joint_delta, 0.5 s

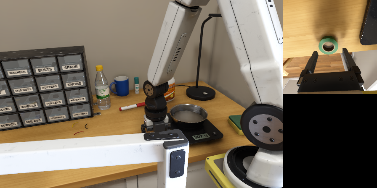R joints -30 19 138 1 22 30, 359 146 54, 0 0 -100, 0 -100 0, 67. Camera -119 298 455, 88 -20 -42, -24 -97 -4

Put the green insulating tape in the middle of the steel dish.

R493509500499492507500
